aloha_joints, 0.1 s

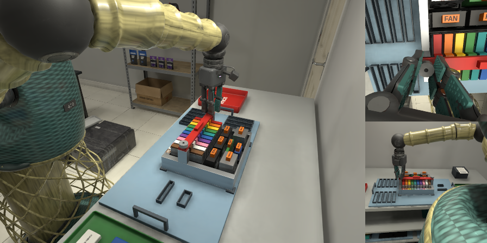R joints 117 17 70 97 -66 -77 -76, 700 101 1013, 1 -1 -100, -51 -86 0, 21. Torso joints 579. Base. Camera 784 -605 1372, -22 83 -51, 97 25 -1
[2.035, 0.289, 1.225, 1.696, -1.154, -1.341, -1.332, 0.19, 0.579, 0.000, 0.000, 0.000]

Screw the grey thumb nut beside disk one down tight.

[2.044, 0.286, 1.213, 1.695, -1.144, -1.332, -1.267, 0.00, 0.579, 0.000, 0.000, 0.000]
